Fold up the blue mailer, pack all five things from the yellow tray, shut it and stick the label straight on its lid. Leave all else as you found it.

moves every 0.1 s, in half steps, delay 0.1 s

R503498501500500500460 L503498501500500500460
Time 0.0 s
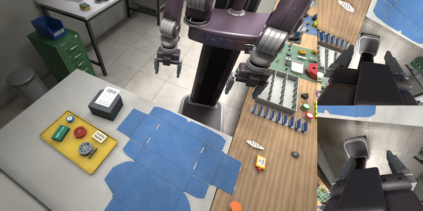C553 R509643405500600500403500524094e523521426 L580630361500600500403500524094e607519397

R525504488504502498460 L526504504502500499460
R565512468512504497460 L562510505504502498460
R590520457516506497460 L586518505506502499460
R594526455517508494461 L594526508508502498460
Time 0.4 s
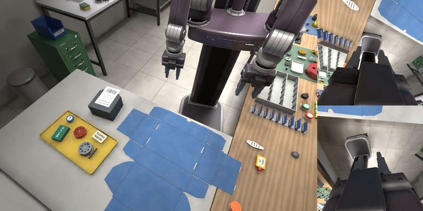C553 R518645401502600506403500526024e526522421 L588631361501600502403500525037e609519396

R568520467513506494500 L592530509507504497478
R531508486 L586532511507504497500
L582536515505502498500
L581540518507502497500
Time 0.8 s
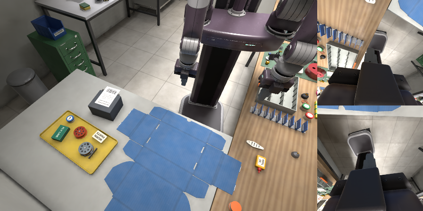C553 R529649395504599514404500529000e533527412 L609639363502600508404499527000e619521390

R501500502 L579542514507504497500
L577546511506504495500
L559534508505502496500
R501498502 L527514505
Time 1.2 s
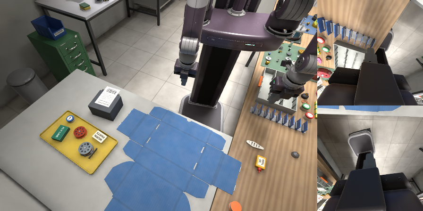C553 R529649395504599513404500529000e533527412 L624648365504599513404499529000e627526383

hold
L499498503
hold
hold
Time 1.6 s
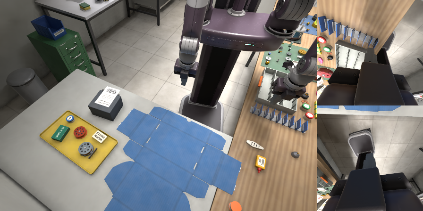C553 R529649395504599513404500529000e533527412 L625648366504599513404500529000e627527383

hold
R501496502
hold
R501498502
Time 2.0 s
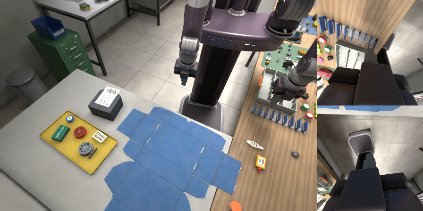C553 R529649395504599513404500529000e533527412 L625648366504599513404500529000e627527383

hold
hold
B501500499
B509497492
B522492480
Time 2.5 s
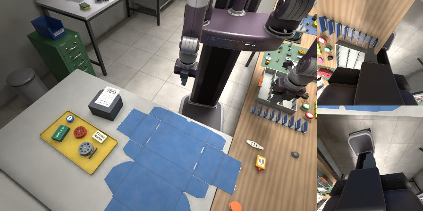C553 R529649395504599513404500530000e533527412 L624648365504599513404500530000e627527383

B536486468
B546482458
B552480453
B553480452
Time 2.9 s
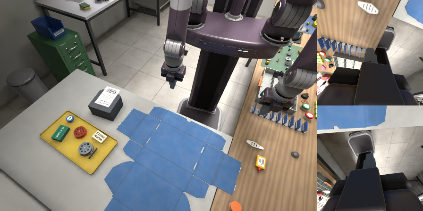C553 R509649386506599513409500541000e515527403 L600649345506599513409500541000e604527363

B548482456
B539485464
B527490475
B513495488
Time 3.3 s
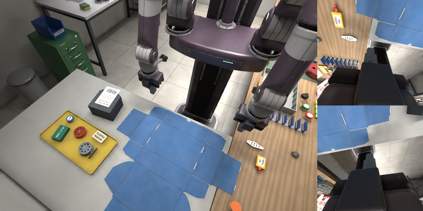C553 R490649381508599512414501550000e498527398 L576649331508599512414501551000e583526348

hold
hold
hold
hold
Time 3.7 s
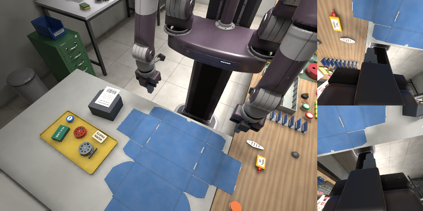C553 R490648382507599512414500551000e497527397 L576648331507599512414500551000e582527347

hold
hold
hold
hold
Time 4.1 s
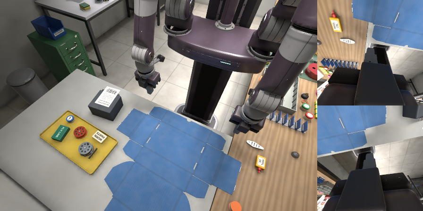C553 R489649381508599512414500551000e497527397 L575649330507599512414500551000e581527347

E502503
E506511
E509517
E507515
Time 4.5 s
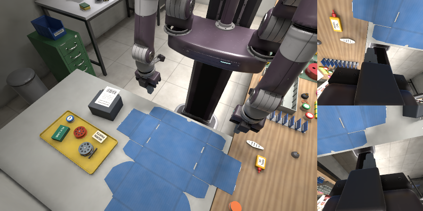C553 R489649382507599512414500551000e497527397 L575648330507599512414500551000e581527347

hold
hold
hold
hold
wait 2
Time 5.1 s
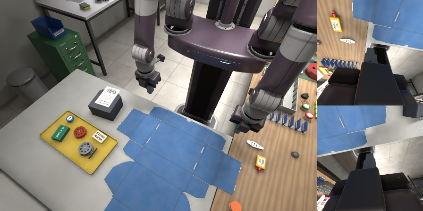C553 R489649382507599512414500551000e497527397 L575648331507599512414500551000e581527347

R496532498 L499532496
R491564494 L499564488
R488580491 L501580484
R488580491 L503580480
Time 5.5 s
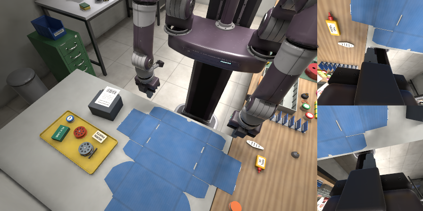C553 R488660380508599512414500551000e493537391 L575660328508599512414500551000e579536340

R490580493 L503580483
R492574493 L502576489
R495554496 L502556496
R497534500 L501534502
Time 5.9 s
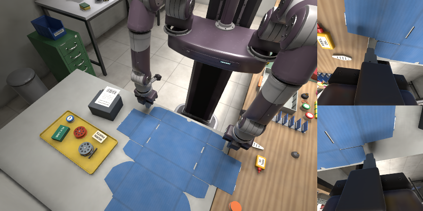C553 R486675378508599513414500551000e489551385 L575675325508599513414500551000e577551333

R503518500 L498518504
R507512500 L495510506
R508506497 L492506506
R508502497 L492502506
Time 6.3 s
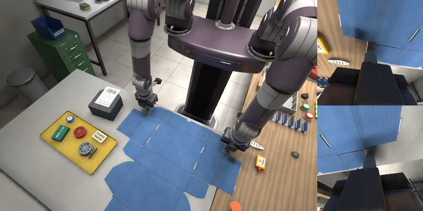C553 R487678378507599512414500551000e490553384 L574678326507599512414500551000e576553333

R510502497 L492500506
R510502497 L494500505
R510500497 L496498505
R509496496 L495496506
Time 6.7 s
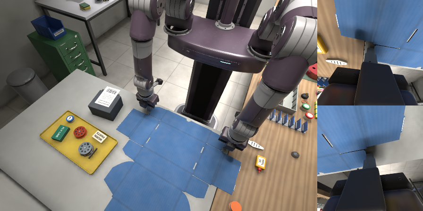C553 R488678377507599512414499551000e491553383 L573678326508599511414501551000e575553333

R509484496 L493486508
R510472493 L492474509
R514464492 L488466511
R514464492 L485466511
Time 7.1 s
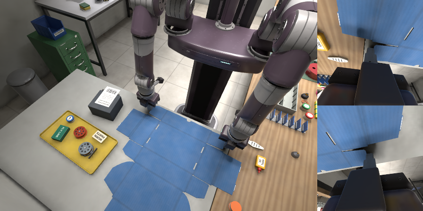C553 R489673377506599513414499551000e493549384 L573673327509599511414502551000e575549335

R502476499 L498476504
R488494507 L512494496
R484518509 L516518491
R490536507 L512536493
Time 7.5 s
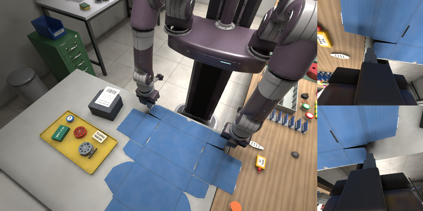C553 R487672377507599512414500551000e491548385 L574672326508599512414501551000e576548335

R500532503 L504532499
R506516501 L498518504
R509502498 L493504508
R510494497 L492494509
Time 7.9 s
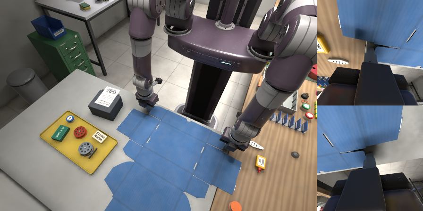C553 R488677377507599512414500551000e491552384 L574677326507599512414500551000e576552333

R512482496 L490480510
R516470491500500500500 L487470512
R522464486 L479462515
R530464483 L473462520
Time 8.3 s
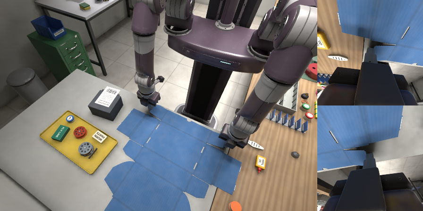C553 R490671376506599513414499551000e494547384 L571671327508599511414501551000e574547337

R535470480 L467470522
R542478476 L462480526
R550488470 L454490532
R553496468 L447494532
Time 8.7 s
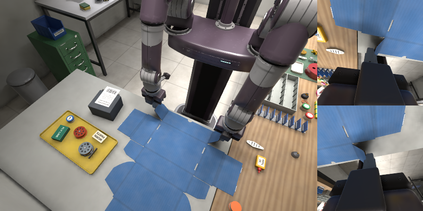C553 R496666373506599513414499551000e499542384 L565666331508599511414502551000e571542341

R551498468 L447494532
R553504471 L449500532
R551514475 L454512532
R545524477 L459524528
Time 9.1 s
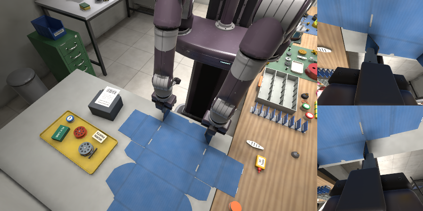C553 R508667365507599512414499551000e509544380 L553667338508599511414501551000e561543347

R535530480 L469532523
R525532484 L477534517
R516528491 L484530512
R506516498 L492518506
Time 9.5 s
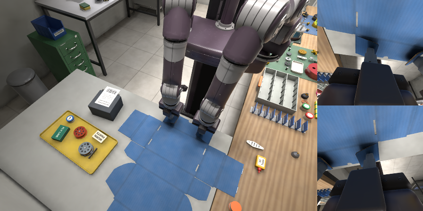C553 R514674361507599513414500551000e513551376 L547674342508599512414501551000e555550348

R495482506 L506482498
R481448514 L522446489
R459428528 L541426478
R447426536 L555426470
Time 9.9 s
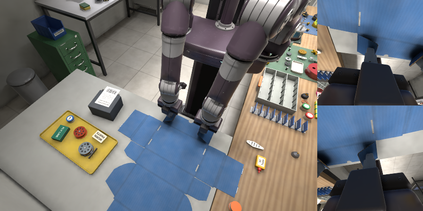C553 R510665364507599512414500551000e510543380 L551665339507599512414500551000e561542348

R463452527 L539452479
L516482491
R497498502 L504498499
hold
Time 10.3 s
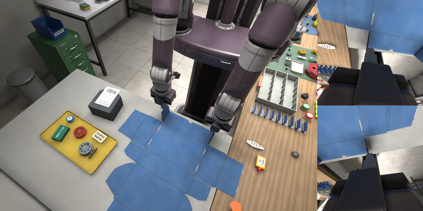C553 R505659367508599512414500551000e507537384 L556659336507599512414500551000e566537348

hold
hold
L501496504
R501498502
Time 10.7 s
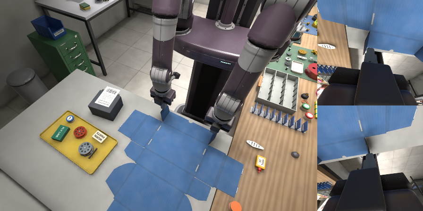C553 R505659367507599512414500551000e507537384 L556659337507599512414500551000e566536348

hold
hold
R463494487498500501500 L517496463498500501500
R426490470495500504500 L530494423495500504500
R415496456495500504500 L522498402495500504500
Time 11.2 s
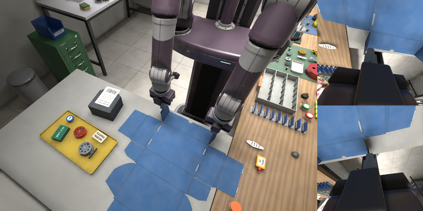C553 R500658365507599511414500551000e502538385 L558659331507599511414500551000e570537344

R420506445495500504500 L504504398494500502500
R426514440495500504500 L489512397492500503500
R429518438494500505500 L478516399492500503500
R430518435494500505500 L476518403492500503500
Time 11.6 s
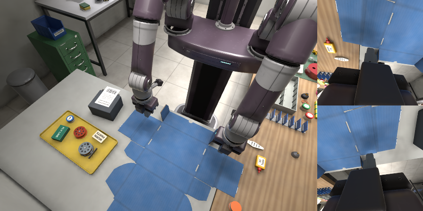C553 R483660353505600508414500551000e494545381 L558660310504600508414500551000e573545336

R431516434494500505500 L476520403492500503500
R431522434494500505500 L476522403492500503500
R434530434492500506500 L476528406492500503500
R442548441492500506500 L476546416492500506500
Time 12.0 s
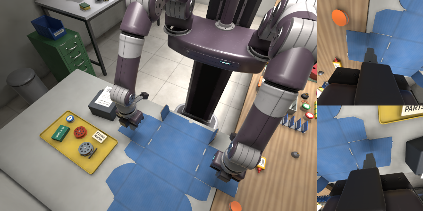C553 R468665339503600504414500551000e487557377 L553665289502600504414500551000e572559329

R454560452494500505500 L477560432492500506500
R475552473 L486552463
R492536493 L495536489
R504520502 L497518502
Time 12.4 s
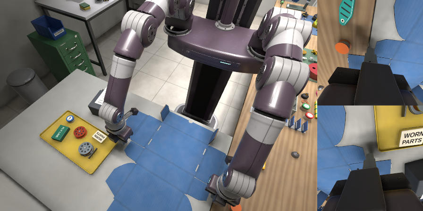C553 R460675330501600502414500551000e484569374 L549676277500600501414500551000e572573326

R508512501 L496510505
R509506498 L494504505
R508504497 L494504505
R508500497 L495500506
